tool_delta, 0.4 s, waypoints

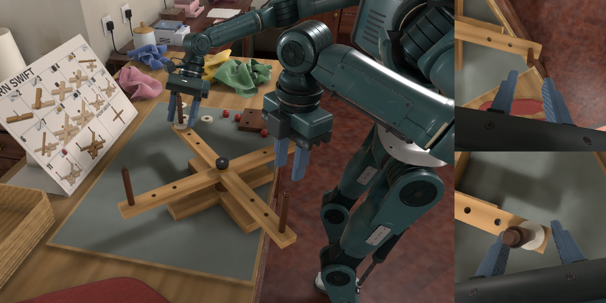R -131 539 877, -23 86 -45, -90 -1 44, 54. L 104 394 491, -1 100 0, 55 0 -83, 34. Base. Camera 645, 0 59 80, 100 0 0

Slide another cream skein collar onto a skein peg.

R530495412500500500501 L533385531501513475527 B500500500
